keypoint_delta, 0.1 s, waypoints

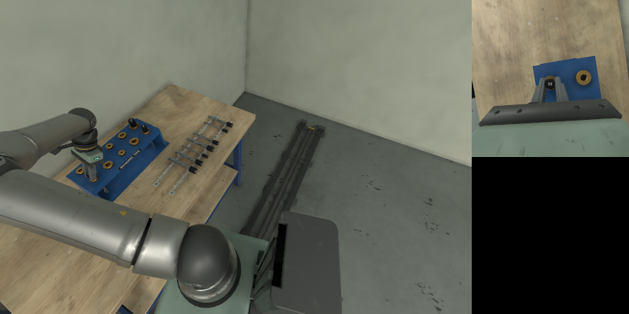R -536 668 416, -23 91 -34, -83 -1 55, 18. Base. Camera 828, 0 80 60, 100 0 0

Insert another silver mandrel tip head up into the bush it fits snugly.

R500502499485499510515499490 B500500500
